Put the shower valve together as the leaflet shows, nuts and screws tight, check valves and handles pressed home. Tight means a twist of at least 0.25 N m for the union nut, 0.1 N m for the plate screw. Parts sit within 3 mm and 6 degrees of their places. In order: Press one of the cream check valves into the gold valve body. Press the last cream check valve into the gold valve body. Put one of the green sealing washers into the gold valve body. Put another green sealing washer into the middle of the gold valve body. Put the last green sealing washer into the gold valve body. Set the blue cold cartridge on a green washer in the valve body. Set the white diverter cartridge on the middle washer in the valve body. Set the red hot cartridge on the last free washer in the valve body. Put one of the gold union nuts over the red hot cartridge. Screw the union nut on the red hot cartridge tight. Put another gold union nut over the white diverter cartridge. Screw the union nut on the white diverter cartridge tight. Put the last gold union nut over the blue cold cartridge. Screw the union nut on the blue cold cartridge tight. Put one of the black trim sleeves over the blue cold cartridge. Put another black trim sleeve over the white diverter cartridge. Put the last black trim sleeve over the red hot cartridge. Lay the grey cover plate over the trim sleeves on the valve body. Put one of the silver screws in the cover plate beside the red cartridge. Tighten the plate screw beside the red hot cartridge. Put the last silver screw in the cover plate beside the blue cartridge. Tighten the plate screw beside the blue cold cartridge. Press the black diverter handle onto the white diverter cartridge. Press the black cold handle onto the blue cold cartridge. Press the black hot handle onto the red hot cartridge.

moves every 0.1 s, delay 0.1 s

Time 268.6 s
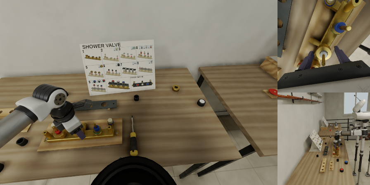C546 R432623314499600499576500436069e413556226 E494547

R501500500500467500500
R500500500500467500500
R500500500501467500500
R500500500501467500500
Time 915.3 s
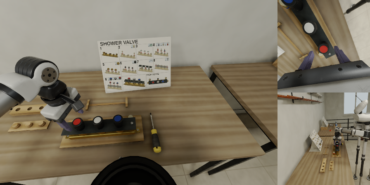C547 R437606308500600500478500402067e413556221 E494547

R495463501
R493463502500500500516
R492466502
R493469501500500500509
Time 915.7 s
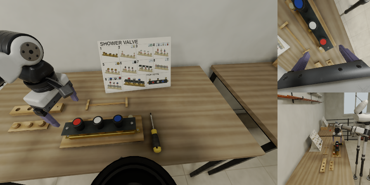C547 R435589308500600501478501402097e415551222 E494547

R494475501
R495479501499500500504
R496485501e503490503
R498490501e503492501
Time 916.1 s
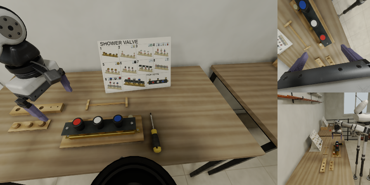C547 R433579309500600500478500402110e416546223 E494547

R499495500
hold
hold
hold
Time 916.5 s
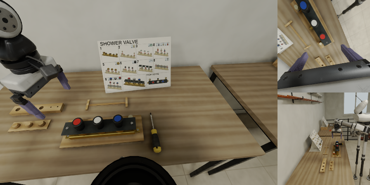C547 R432577309500600500478500402110e417544223 E494547

hold
hold
hold
hold
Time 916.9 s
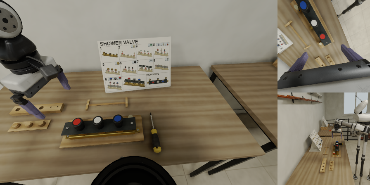C547 R432578309500600500478500402110e417544223 E494547

hold
hold
hold
hold
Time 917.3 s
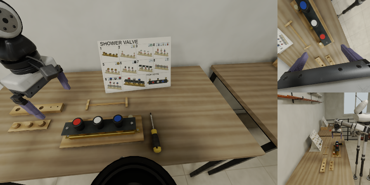C547 R432578309500600500478500402110e417544223 E494547

done
